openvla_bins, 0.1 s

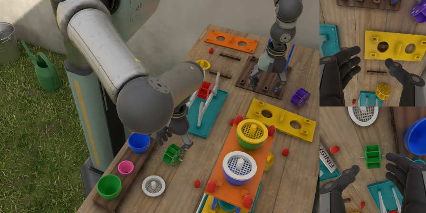R 46 120 1038, -1 68 73, -77 -47 43, 53, tips 0 -37 145, 23 34 146, 0 34 146, -23 34 146. L 386 -76 1164, 0 68 73, 90 32 -30, 49, tips 0 34 145, 23 -33 147, 0 -33 147, -23 -33 147. Base. Camera 943, -1 -69 -72

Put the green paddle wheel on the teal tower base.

128 128 128 128 128 128 108 128 128 128 128 128 128 128 128 128 128 128 128 134 131 128 127 128 128 102 128 128 128 128 128 128 128 128 128 128 128 128 128 128 128
